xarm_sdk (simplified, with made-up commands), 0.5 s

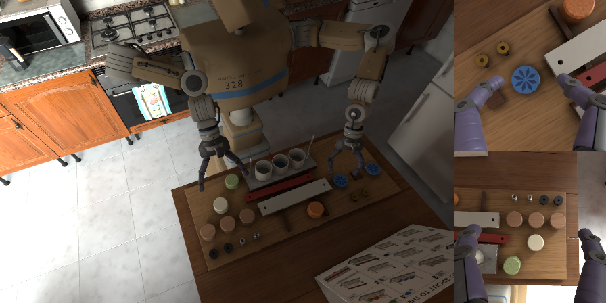R 488 -249 259, 54 0 -84, 0 -100 0, 126, tips 0 -74 146, 0 74 147. L 539 204 97, 41 -22 -88, -48 -88 0, 71, tips 0 44 146, 0 -44 147. Base. Camera 868 -324 963, -55 14 -82, 35 94 -7
right.set_servo_cartesian([488.0, -248.6, 258.6, 180.0, -32.6, -0.1])
right.set_gripper_position(850)
right.move_thumb(0.0, -74.4, 146.1)
right.move_index(0.0, 73.7, 146.7)
left.set_servo_cartesian([539.4, 203.8, 96.7, 179.9, -27.8, -28.5])
left.set_gripper_position(477)
left.move_thumb(0.0, 43.7, 146.0)
left.move_index(0.0, -43.6, 146.7)
base.move(0.0, 0.0, 0.0)

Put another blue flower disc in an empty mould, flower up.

right.set_servo_cartesian([487.9, -248.7, 258.5, 179.9, -32.6, -0.1])
right.move_index(0.0, 73.6, 146.8)
left.set_servo_cartesian([545.4, 213.1, 87.4, 180.0, -28.1, -28.3])
left.set_gripper_position(479)
left.move_thumb(0.0, 44.7, 146.0)
left.move_index(0.0, -43.8, 146.8)
